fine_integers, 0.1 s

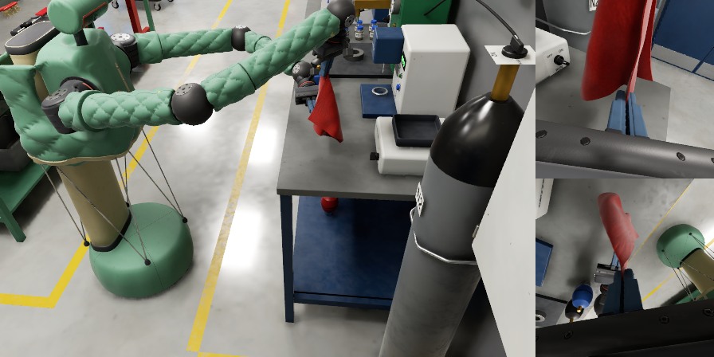R 948 -98 1185, -19 18 -97, -70 -71 0, 2. L 919 -57 996, 26 -90 -35, -96 -28 0, 2. Camera 954 -1377 1813, -13 75 -65, 99 13 -5
94773,-9789,118466,-27945,11535,3721,181,91888,-5673,99585,17045,-12800,11876,190

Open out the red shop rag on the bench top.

94740,-9773,118504,-27947,11558,3715,0,91893,-5658,99588,17045,-12796,11874,147
